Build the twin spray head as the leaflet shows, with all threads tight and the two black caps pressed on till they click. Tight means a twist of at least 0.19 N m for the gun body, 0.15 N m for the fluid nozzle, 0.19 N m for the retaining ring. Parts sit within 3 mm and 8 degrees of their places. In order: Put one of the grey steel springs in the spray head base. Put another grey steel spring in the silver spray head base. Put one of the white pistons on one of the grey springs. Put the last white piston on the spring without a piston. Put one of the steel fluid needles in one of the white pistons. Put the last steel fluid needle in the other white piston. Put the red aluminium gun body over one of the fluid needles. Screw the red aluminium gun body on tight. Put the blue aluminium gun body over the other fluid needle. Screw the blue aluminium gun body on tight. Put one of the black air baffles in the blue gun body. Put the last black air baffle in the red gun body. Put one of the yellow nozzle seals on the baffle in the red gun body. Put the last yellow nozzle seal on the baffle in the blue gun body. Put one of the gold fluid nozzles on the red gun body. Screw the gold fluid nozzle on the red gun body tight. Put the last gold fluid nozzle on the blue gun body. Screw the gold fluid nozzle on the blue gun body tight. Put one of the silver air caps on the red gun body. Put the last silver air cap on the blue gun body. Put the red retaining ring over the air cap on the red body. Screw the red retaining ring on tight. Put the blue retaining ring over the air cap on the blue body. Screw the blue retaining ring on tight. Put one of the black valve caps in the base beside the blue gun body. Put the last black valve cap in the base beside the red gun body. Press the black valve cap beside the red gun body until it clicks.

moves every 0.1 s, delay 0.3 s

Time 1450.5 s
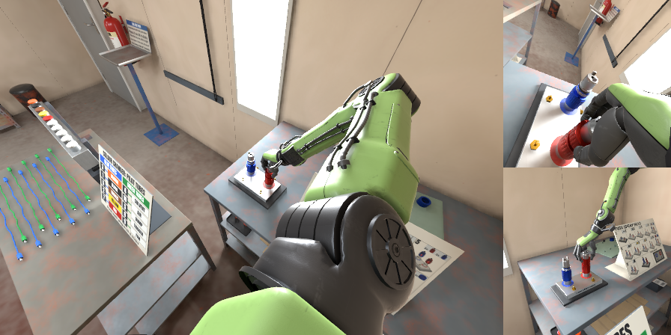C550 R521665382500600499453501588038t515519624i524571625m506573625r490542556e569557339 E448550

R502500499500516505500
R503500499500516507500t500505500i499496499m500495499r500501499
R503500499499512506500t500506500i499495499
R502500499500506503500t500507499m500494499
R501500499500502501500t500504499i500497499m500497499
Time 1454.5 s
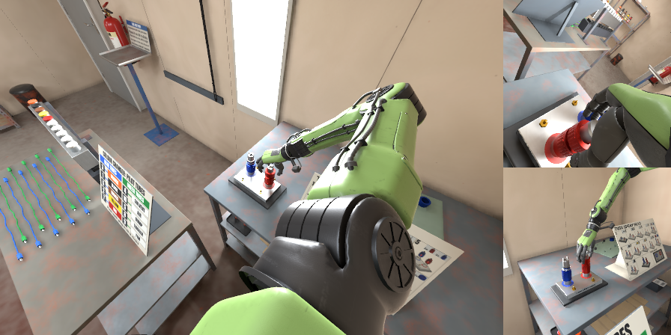C550 R521665381503599511405500532061t515509624i524585626m506585625r490540566e573560336 E448550

Rt499506500i500495500m500495500
Rt499504500i500495500m500495500
Rt500503500i500495500m500495500
Rt500504500i500494500m500495500
Rt500504500i500494500m501495500
Rt500504500i500494500m501495500
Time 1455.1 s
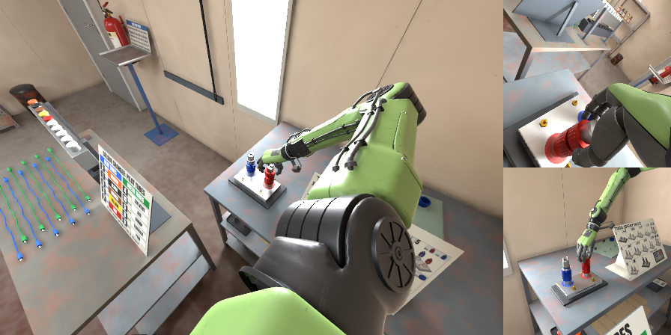C550 R521665381503599511405500533048t515516624i524579626m506578625r490540566e573560336 E448550

Rt500501500i499498500m500499500
Rt500506499i499497499m500498499r500500499
R500500500499503500500t501511498i499495499m500496498r500500497
R500501501496509501500t501512498m500495498
R500501501494514502500t501512498i499493499m500493499r500500497
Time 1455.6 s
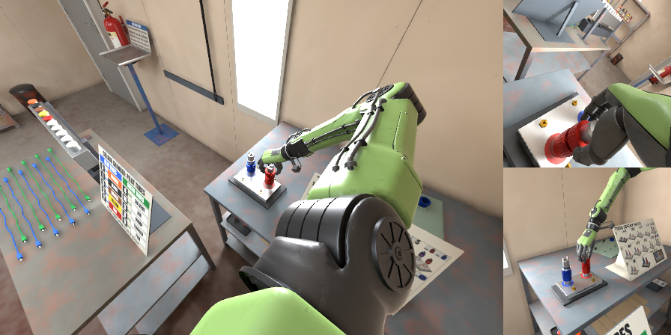C550 R521665381503599511405500533040t515518625i524573626m506574626r490540566e573560336 E448550

R500501501494516502500r500500497
R500501501495516502500
R501502501496516502500r500500497
R501503500496516502500
R501503500497517501500t502513498r500501497
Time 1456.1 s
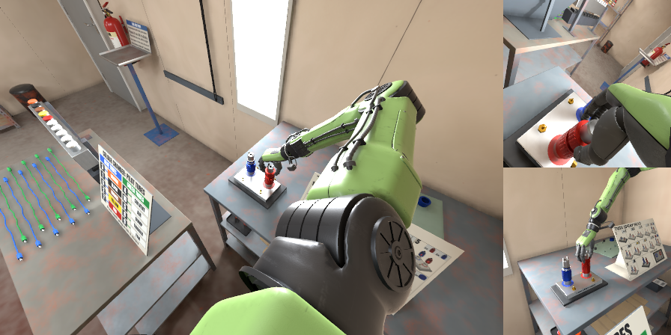C550 R521665382502600502414501550038t514519624i524572626m507573625r490540561e572559337 E448550

R500503500499517500500
R500503499501516498500
R500503499502516498500t503513498r500501498
R501502499501516499500
R501501499500516500500
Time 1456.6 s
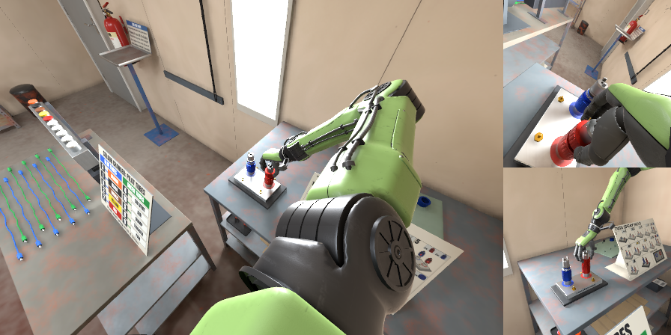C550 R520665382500600498432501573038t514519624i524571626m507573625r490541557e572559337 E448550

R501500498499516501500
R501500498499517501500
R501500499499517501500
R501500499500516501500
R501500498501516502500
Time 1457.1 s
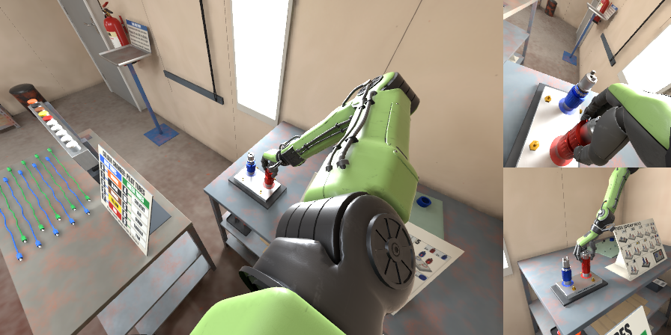C550 R521665382500600499455501589038t514519624i524571626m507573626r490542556e569557339 E448550

R501500498500516504500
R502500499499516507500m499493497r499501500
R502500499499513507500
hold
Rt501506499i500496499m500496499
